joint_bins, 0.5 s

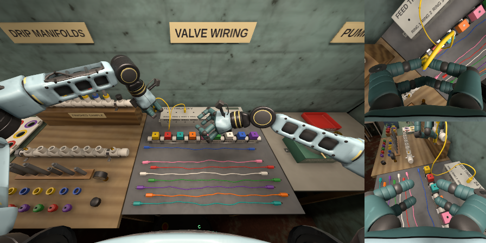R joints 59 67 -69 123 110 -35 52, 443 -60 212, 22 85 -47, 96 -26 -2, 35, tips 19 -26 110, 19 26 110, -19 25 110, -19 -25 110. L joints 101 43 -97 100 95 -75 104, 522 130 208, 18 -16 -97, -68 -73 -1, 6, tips 19 11 107, 19 -11 108, -19 -4 106, -19 5 106. Torso joints 694. Base. Head 0 49. Camera 132 -1 591, 66 0 -75, 0 -100 0

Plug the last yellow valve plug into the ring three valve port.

156 124 122 121 102 60 158 79 128 128 128 128 128 128 128 128 128 128 128 128 104 150 105 168 77 155 200 0 128 128 128 128 128 128 128 128 128 128 128 128 128 128 128 128 128 128
